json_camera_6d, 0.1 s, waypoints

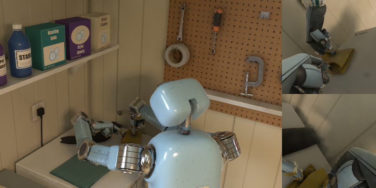R -38 213 1938, -6 98 17, 4 -17 99, 0, tips 19 78 126, 18 100 127, 7 67 80, -10 65 58, -22 63 51. L -166 247 1898, 3 89 45, -76 31 -57, 0, tips 35 -119 86, 32 -167 128, 6 -62 69, -9 -59 62, -21 -57 57. Camera 1836, 5 -92 -39
{"right": {"position": [-0.038, 0.213, 1.938], "rotation": [-0.998, -0.063, 0.026, 0.037, -0.166, 0.985], "gripper": 0.000, "thumb": [0.019, 0.078, 0.126], "index": [0.018, 0.100, 0.127], "middle": [0.007, 0.067, 0.080], "ring": [-0.010, 0.065, 0.058], "little": [-0.022, 0.063, 0.051]}, "left": {"position": [-0.166, 0.247, 1.898], "rotation": [0.648, 0.325, -0.689, -0.761, 0.312, -0.568], "gripper": 0.000, "thumb": [0.035, -0.119, 0.086], "index": [0.032, -0.167, 0.128], "middle": [0.006, -0.062, 0.069], "ring": [-0.009, -0.059, 0.062], "little": [-0.021, -0.057, 0.057]}}

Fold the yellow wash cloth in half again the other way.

{"right": {"position": [-0.039, 0.211, 1.938], "rotation": [-0.998, -0.060, 0.018, 0.028, -0.167, 0.985], "gripper": 0.000, "thumb": [0.017, 0.081, 0.125], "index": [0.018, 0.095, 0.125], "middle": [0.008, 0.066, 0.076], "ring": [-0.010, 0.064, 0.058], "little": [-0.021, 0.063, 0.050]}, "left": {"position": [-0.166, 0.247, 1.897], "rotation": [0.649, 0.320, -0.690, -0.760, 0.314, -0.569], "gripper": 0.000, "thumb": [0.035, -0.119, 0.085], "index": [0.032, -0.166, 0.128], "middle": [0.006, -0.062, 0.069], "ring": [-0.010, -0.059, 0.063], "little": [-0.021, -0.058, 0.056]}}
